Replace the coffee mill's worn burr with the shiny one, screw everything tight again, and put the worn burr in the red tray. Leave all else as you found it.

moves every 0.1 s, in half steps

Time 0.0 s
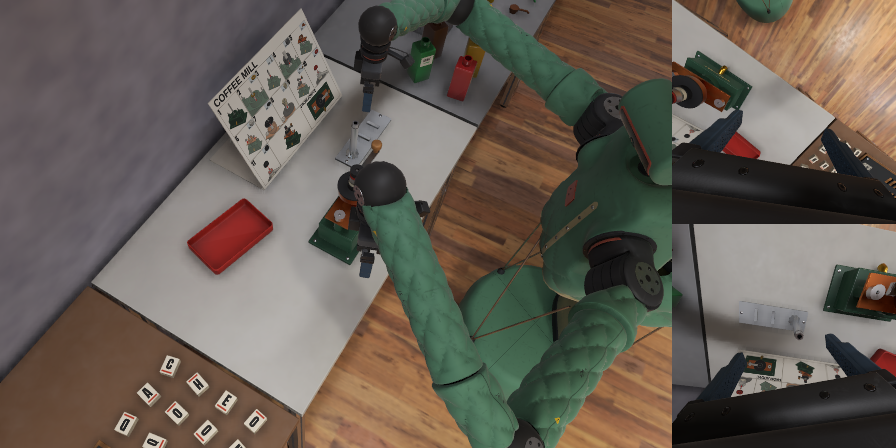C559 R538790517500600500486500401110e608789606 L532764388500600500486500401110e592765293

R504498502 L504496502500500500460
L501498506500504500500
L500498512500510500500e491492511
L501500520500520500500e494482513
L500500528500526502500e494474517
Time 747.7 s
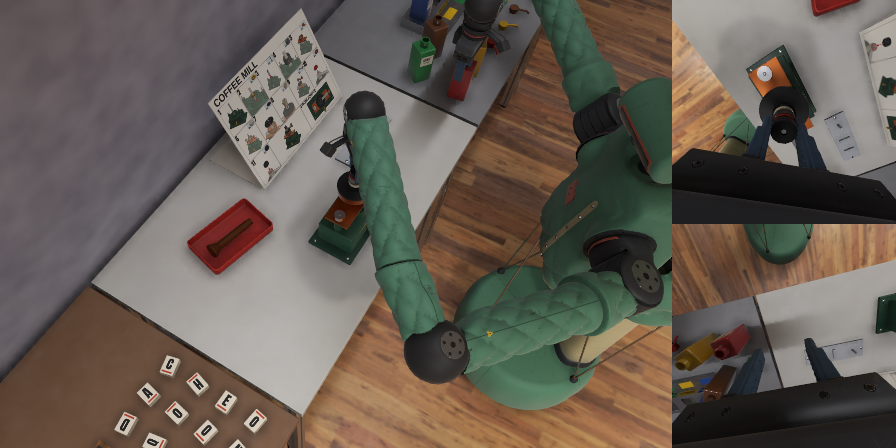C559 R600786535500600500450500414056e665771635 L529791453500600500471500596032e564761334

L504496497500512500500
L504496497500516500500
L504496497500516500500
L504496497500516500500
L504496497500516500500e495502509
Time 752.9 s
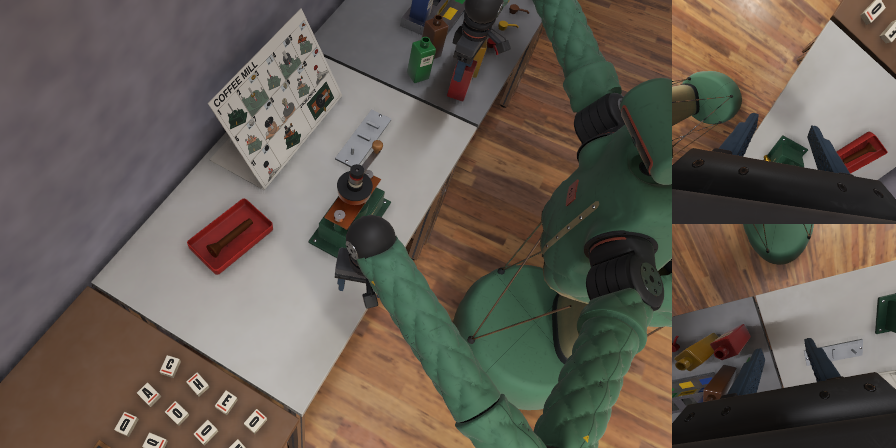C559 R600786534500600500450500414056e665771635 L530787375500600500401500517070e606766281

hold
hold
hold
hold
hold
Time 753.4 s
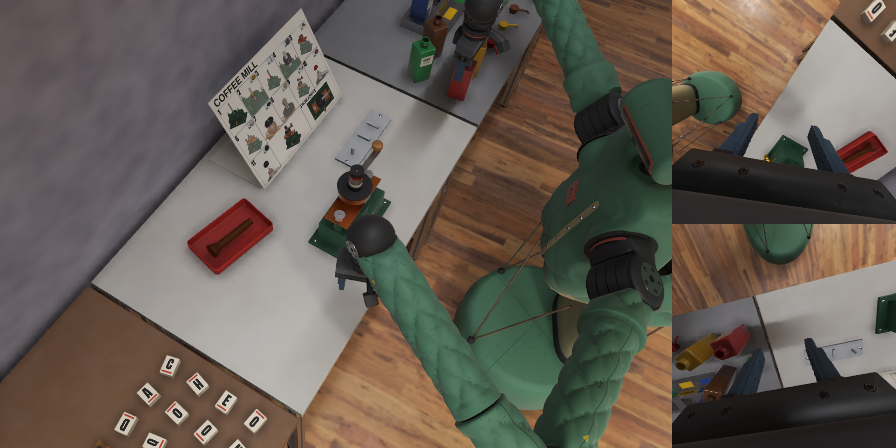C559 R600786534500600500450500414056e665771635 L530787376500600500401500517070e606766281

hold
hold
hold
hold
hold
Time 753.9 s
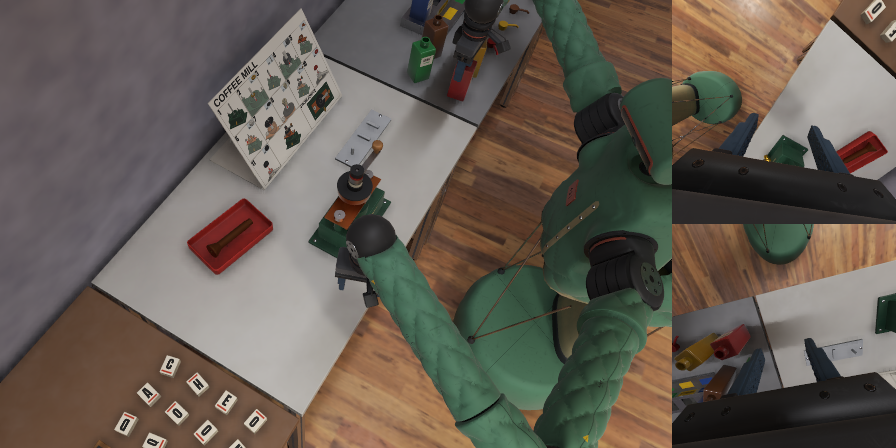C559 R600786534500600500450500414056e665771635 L530787376500600500401500517070e606766281

done
